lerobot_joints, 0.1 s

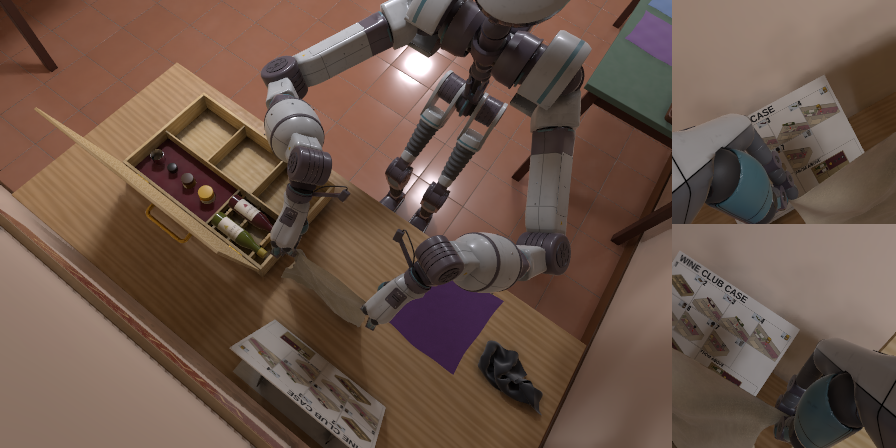R joints 92 32 -53 94 46 -85 44, 855 -95 1115, 4 6 -100, 100 8 4, 0, tips 20 51 153, 30 63 155, 6 61 152. L joints 83 33 -39 94 46 -86 37, 857 160 1113, 2 -14 -99, -100 6 -3, 0, tips 18 -62 149, 31 -63 155, 3 -61 154. Torso joints 481. Base. Camera 1156 166 2197, -36 -18 -91, -59 80 8
{"right_j1.pos": 91.7, "right_j2.pos": 31.8, "right_j3.pos": -53.5, "right_j4.pos": 94.4, "right_j5.pos": 45.7, "right_j6.pos": -85.2, "right_j7.pos": 44.4, "right_grip.pos": 0, "right_thumb_x.pos": 19.6, "right_thumb_y.pos": 51.2, "right_thumb_z.pos": 152.7, "right_index_x.pos": 30.0, "right_index_y.pos": 63.5, "right_index_z.pos": 155.1, "right_middle_x.pos": 5.8, "right_middle_y.pos": 61.5, "right_middle_z.pos": 152.1, "left_j1.pos": 83.1, "left_j2.pos": 32.9, "left_j3.pos": -39.2, "left_j4.pos": 94.2, "left_j5.pos": 45.6, "left_j6.pos": -86.3, "left_j7.pos": 37.0, "left_grip.pos": 0, "left_thumb_x.pos": 17.8, "left_thumb_y.pos": -61.8, "left_thumb_z.pos": 149.2, "left_index_x.pos": 31.2, "left_index_y.pos": -62.5, "left_index_z.pos": 154.9, "left_middle_x.pos": 3.2, "left_middle_y.pos": -60.7, "left_middle_z.pos": 154.3, "t1.pos": 480.5, "forward.pos": 0.0, "left.pos": 0.0, "turn_left.pos": 0.0}

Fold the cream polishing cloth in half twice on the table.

{"right_j1.pos": 93.9, "right_j2.pos": 30.3, "right_j3.pos": -52.9, "right_j4.pos": 91.1, "right_j5.pos": 46.8, "right_j6.pos": -86.2, "right_j7.pos": 42.6, "right_grip.pos": 0, "right_thumb_x.pos": 26.3, "right_thumb_y.pos": 87.4, "right_thumb_z.pos": 134.9, "right_index_x.pos": 28.5, "right_index_y.pos": 36.3, "right_index_z.pos": 142.1, "right_middle_x.pos": 6.7, "right_middle_y.pos": 52.7, "right_middle_z.pos": 147.4, "left_j1.pos": 86.1, "left_j2.pos": 31.4, "left_j3.pos": -39.1, "left_j4.pos": 90.7, "left_j5.pos": 46.6, "left_j6.pos": -87.5, "left_j7.pos": 35.2, "left_grip.pos": 0, "left_thumb_x.pos": 26.0, "left_thumb_y.pos": -86.4, "left_thumb_z.pos": 135.8, "left_index_x.pos": 28.4, "left_index_y.pos": -35.2, "left_index_z.pos": 142.0, "left_middle_x.pos": 6.6, "left_middle_y.pos": -49.0, "left_middle_z.pos": 147.6, "t1.pos": 480.5, "forward.pos": 0.0, "left.pos": -0.2, "turn_left.pos": 0.0}
